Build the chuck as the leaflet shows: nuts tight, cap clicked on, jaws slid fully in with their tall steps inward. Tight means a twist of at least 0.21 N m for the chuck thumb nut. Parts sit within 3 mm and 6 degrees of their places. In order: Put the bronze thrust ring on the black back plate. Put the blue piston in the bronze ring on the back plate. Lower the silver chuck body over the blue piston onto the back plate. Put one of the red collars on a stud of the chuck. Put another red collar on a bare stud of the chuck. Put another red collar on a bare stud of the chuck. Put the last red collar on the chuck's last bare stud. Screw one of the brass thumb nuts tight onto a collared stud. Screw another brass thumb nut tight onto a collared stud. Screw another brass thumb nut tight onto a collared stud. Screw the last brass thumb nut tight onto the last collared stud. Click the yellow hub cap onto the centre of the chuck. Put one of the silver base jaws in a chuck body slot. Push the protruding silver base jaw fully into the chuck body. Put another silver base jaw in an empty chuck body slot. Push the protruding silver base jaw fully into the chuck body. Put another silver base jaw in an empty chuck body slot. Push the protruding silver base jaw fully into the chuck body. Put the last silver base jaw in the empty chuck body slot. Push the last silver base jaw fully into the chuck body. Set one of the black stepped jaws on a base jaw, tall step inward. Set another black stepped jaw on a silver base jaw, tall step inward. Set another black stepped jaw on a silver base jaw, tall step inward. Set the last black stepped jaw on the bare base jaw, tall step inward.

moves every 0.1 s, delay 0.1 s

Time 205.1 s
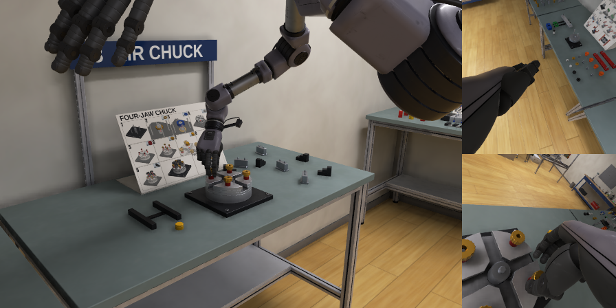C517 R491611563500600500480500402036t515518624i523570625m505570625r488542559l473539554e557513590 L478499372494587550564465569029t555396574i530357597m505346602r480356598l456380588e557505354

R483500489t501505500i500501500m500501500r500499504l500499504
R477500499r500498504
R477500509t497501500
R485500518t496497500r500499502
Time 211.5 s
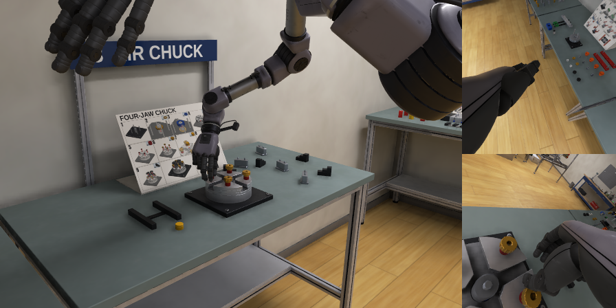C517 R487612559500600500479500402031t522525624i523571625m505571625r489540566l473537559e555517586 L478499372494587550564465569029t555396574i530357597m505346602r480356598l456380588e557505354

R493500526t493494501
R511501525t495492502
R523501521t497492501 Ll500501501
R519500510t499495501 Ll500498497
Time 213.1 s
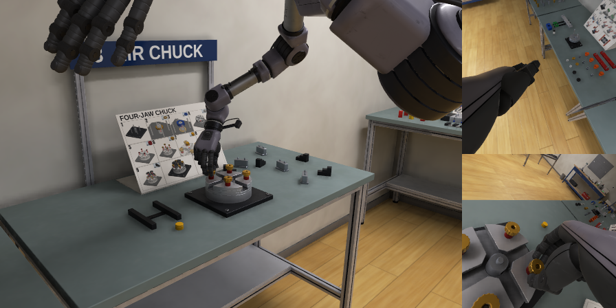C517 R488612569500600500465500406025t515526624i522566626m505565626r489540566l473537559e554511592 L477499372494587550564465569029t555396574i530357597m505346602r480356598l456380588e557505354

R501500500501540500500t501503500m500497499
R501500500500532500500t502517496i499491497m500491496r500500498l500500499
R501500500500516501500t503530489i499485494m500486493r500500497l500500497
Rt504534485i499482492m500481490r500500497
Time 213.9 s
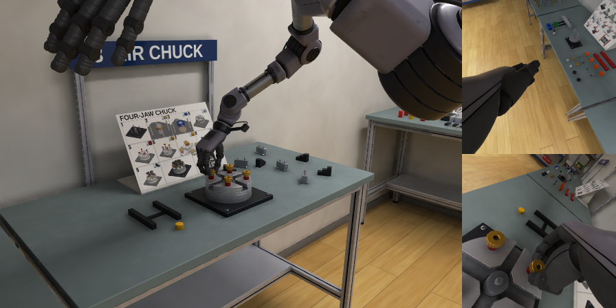C517 R488612569500600500428500431019t515529624i522562625m505564625r489540561l473537555e565510591 L477499372494587550564465569029t555396574i530357597m505346602r480356598l456380588e557505354

Ll500501501
Rr500501497l500501498 Ll500498497
R500499501
hold
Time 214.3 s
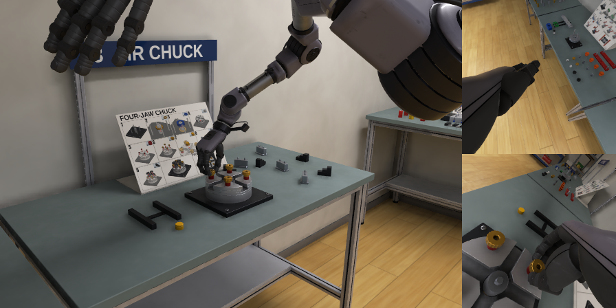C517 R488612569500600500428500430019t515529624i522563625m505564625r488541557l473538552e565510591 L477499372494587550564465569029t555396574i530357597m505346602r480356598l456380589e557505354

Rt503524491i499486495m500486494r500501499l500501499
R500499501500503500500t503526490m500485493l500501499
R499499502500511500500r500502499
R499499502500514500500l500501499
R499498501500510500500
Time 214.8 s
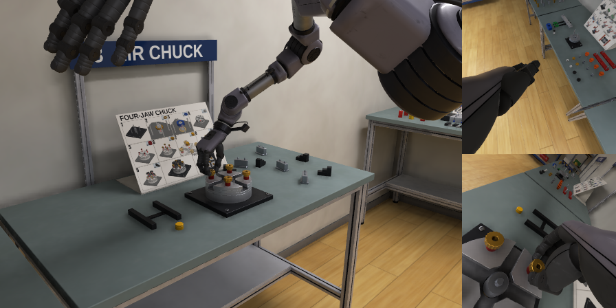C517 R488612569500600500422500438019t515529624i522563625m505564625r488543556l472539551e567511589 L478499372494587550564465569029t555396574i530357597m505346602r480356598l456380588e557505354

Rt502524491m500486494
Rt503527490i499484495m500484493
Rt502524492i499486496m500486494
R500499502500503501500t503529488i499484494m500484492
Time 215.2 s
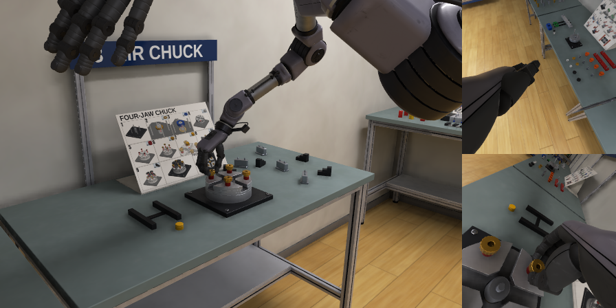C517 R488612569501600499419500442019t515529624i522563625m505564625r488543556l472540551e568511589 L478499372494587550564465569029t555396574i530357597m505346602r480356598l456380588e557505354

R499499502501510500500t503533486i499482493m500482491
R499499502501514500500
Rt503532486
Rt503529489i499484494m500484493
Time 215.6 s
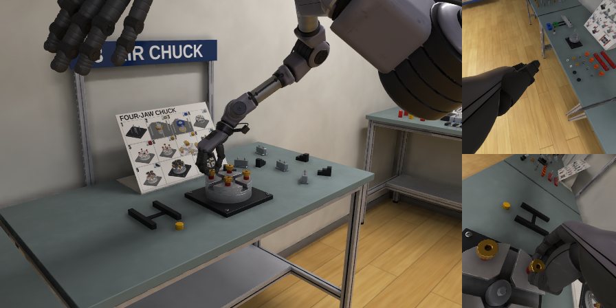C517 R488612569501600500412500452019t515529624i522562625m505563625r488543556l472540551e571512586 L478499371494587550564465569029t555396574i530357597m505346602r480356598l456380588e557505354

R499499502500501500500t504532487i499482493m500482492
Rt504532486
Rm500482491 Ll500501501
R500499503501503500500 Ll500498497
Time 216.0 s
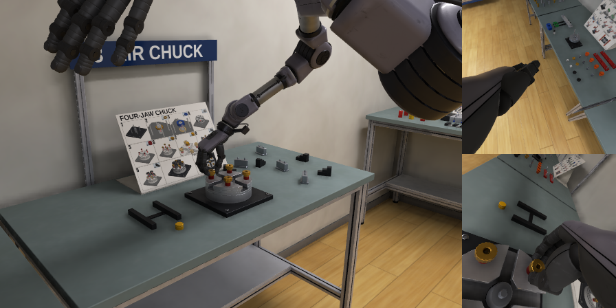C517 R488612569500600499411500455019t515529624i522562625m505563625r488543556l472540551e572513585 L478499372494587550564465569029t555396574i530357597m505346602r480356598l456380588e557505354

R500499503501510500500
R500499503500514500500
hold
hold
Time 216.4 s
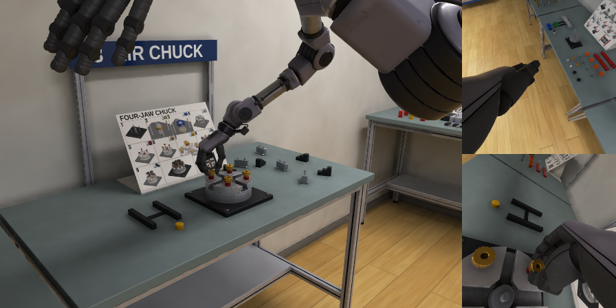C517 R488612569500600499406500465019t515529624i522563625m505563625r488543556l472540551e574514582 L478499371494587550564465569029t555396574i530357597m505346602r480356598l456380589e557505354

hold
R500499503501509500500
R500499503501515500500
R500499503501512500500
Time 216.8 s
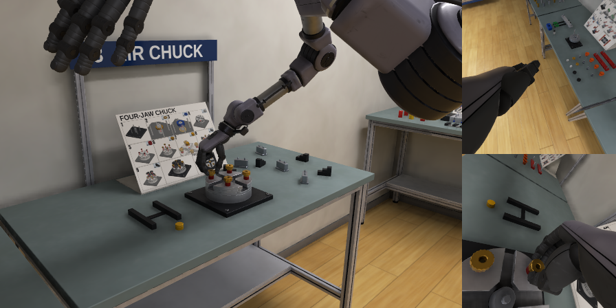C517 R488612569500600499404500471019t516529624i522563625m505563625r488543556l472540551e575515581 L477499371494587550564465569029t555396574i530357597m505346602r480356598l456380588e557505354

R500499503
hold
hold
R500499503500509500500
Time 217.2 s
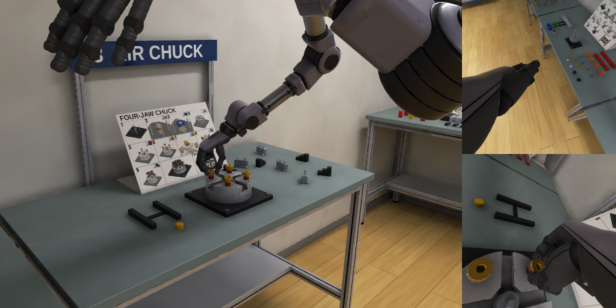C517 R488612569500600500402500481019t516529624i522563625m505563625r488543556l472540551e577517578 L477499371494587550564465569029t555396574i530357597m505346602r480356598l456380588e557505354

R500499503500515500500
R501499503501512500500
R501499503501505500500
Rt501532487m500483492
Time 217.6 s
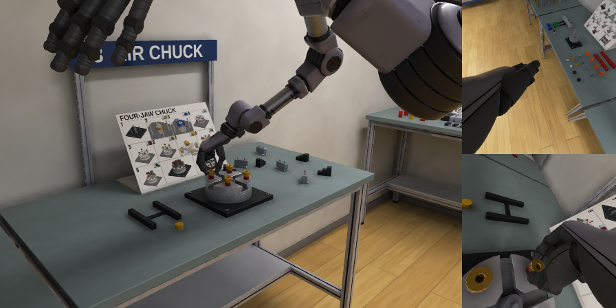C517 R488612569500600499400500495019t516529624i522563625m505563625r488543556l472540551e579518575 L477499371494587550564465569029t555396574i530357597m505346602r480356598l456380588e557505354

hold
R500499503501501499500
R501499503501508499500 Ll500501501
R501499503500514500500 Ll500498497
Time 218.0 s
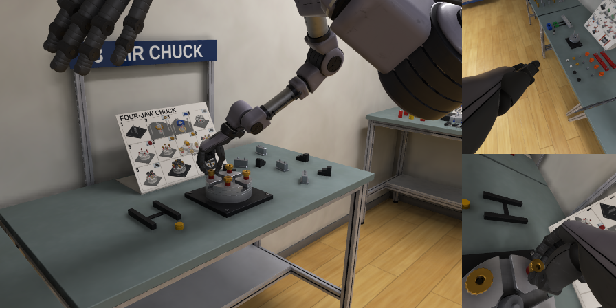C517 R488612569500600500400500498019t515529624i522563625m505563625r488543556l472540551e579519573 L477499371494587550564465569029t555396574i530357597m505346602r480356598l456380588e557505354

R501499503500512500500
hold
hold
hold
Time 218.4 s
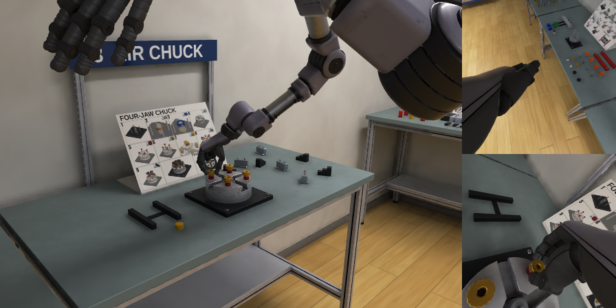C517 R488612569500600499401500511019t514529624i522562625m505563625r488543556l472540551e580519571 L477499371494587550564465569029t555396574i530357597m505346602r480356598l456380589e557505354

R501499504501508499500
R501499504501515499500
R502499504501513500500
R502499504
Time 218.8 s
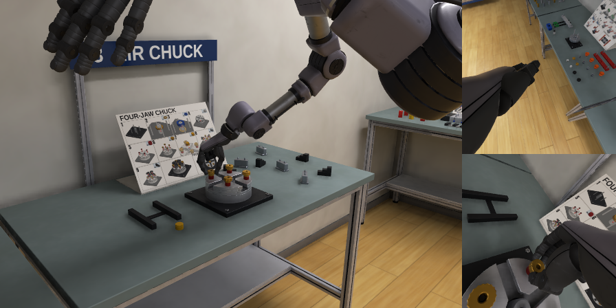C517 R488612569500600499402500521019t514529624i522562625m505563625r488543556l472540551e580520569 L477499371494587550564465569029t555396574i530357597m505346602r480356598l456380588e557505354

hold
hold
R502499504500508499500
R502499504500515499500t504532486
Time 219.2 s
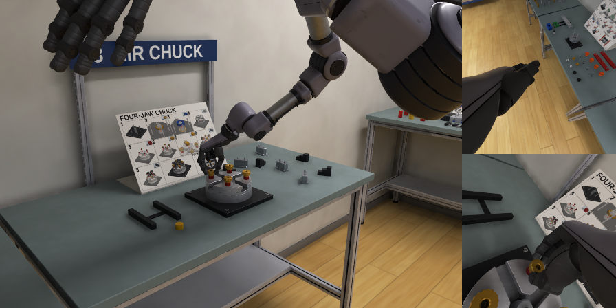C517 R488612569499600500403499525019t514529624i522562625m505563625r488543556l472540551e580521569 L477499371494587550564465569029t555396574i530357597m505346602r480356598l456380588e557505354

R502499504501513499500
hold
hold
R503499504501508499500
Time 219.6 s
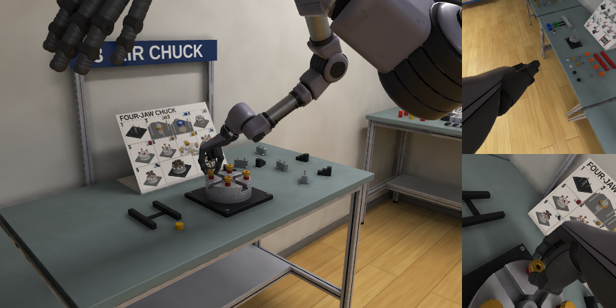C517 R488612569499600499408500539019t514529624i522563625m505563625r488543556l472540551e580522566 L477499371494587550564465569029t555396574i530357597m505346602r480356598l456380588e557505354

R503499504501515499500
R503499503500513499500
hold
hold
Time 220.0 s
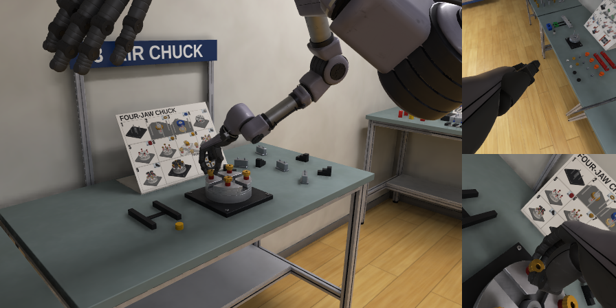C517 R488612569500600499414500551019t515529624i522563625m505563625r488543556l472540551e580524563 L477499371494587550564465569029t555396574i530357597m505346602r480356598l456380588e557505354

Ll500501501
R503499503501502499500 Ll500498497
R503499503501508499500
R503499503501514499500
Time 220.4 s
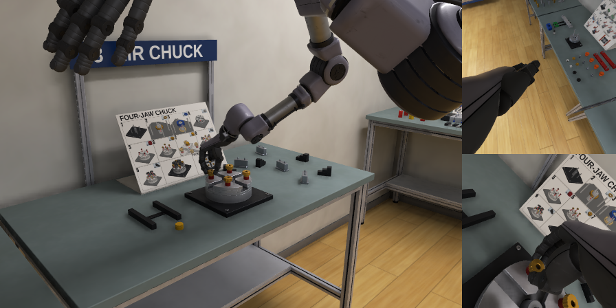C517 R488612569500600499416500554019t515529624i522563625m505563625r488543556l472540551e580524562 L477499371494587550564465569029t555396574i530357597m505346602r480356598l456381589e557505354

R503499503500512499500
hold
hold
R504499503501501499500
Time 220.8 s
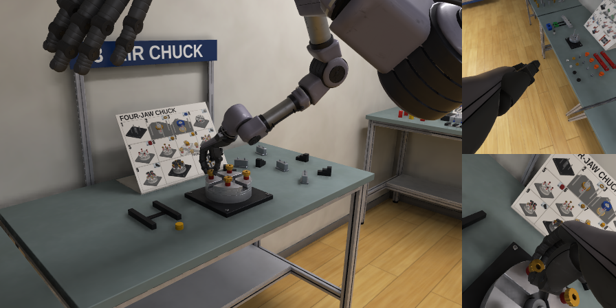C517 R487612569500600499423500564019t515529624i522563625m505563625r488543556l472540551e579526560 L477499371494587550564465569029t555396574i530357597m505346602r480356598l456380588e557505354

hold
hold
R504499503500508499500
R504499503500515499500
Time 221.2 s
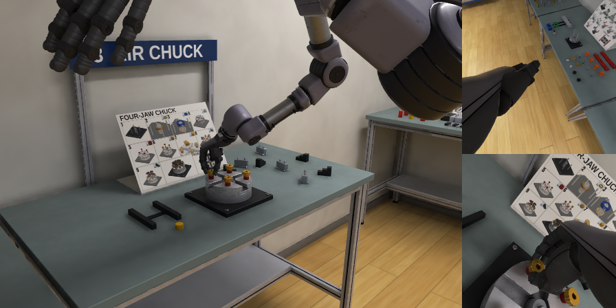C517 R487612569499600499426500567019t515529624i522563625m505563625r488543556l472540551e579526559 L477499372494587550564465569029t555396574i530357597m505346602r480356598l456380588e557505354

R504499503501512499500
R504499502501505499500
hold
hold
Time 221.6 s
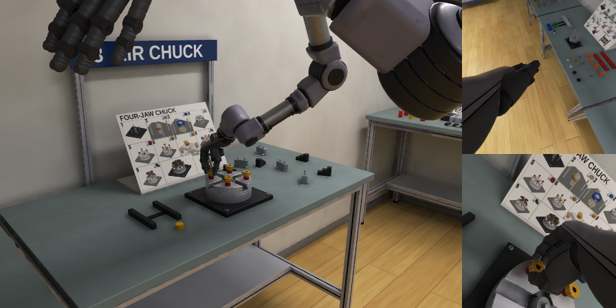C517 R487612569499600500433500574019t515529624i522563625m505563625r488543556l472540551e578527557 L477499372494587550564465569029t555396574i530357597m505346602r480356598l456380588e557505354

R504499503500509499500
R504499502500515499500
R504499502501512499500
Ll500501501
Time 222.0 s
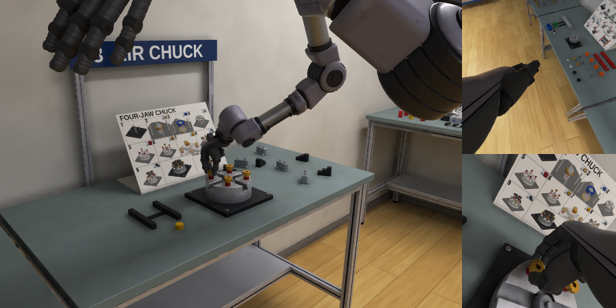C517 R487612569499600500444500583019t514529624i522563625m505563626r488543556l472540551e576529554 L477499372494587550564465569029t555396574i530357597m505346602r480356598l456380588e557505354

Ll500498497
hold
R505499502500502499500
R505499502500509499500
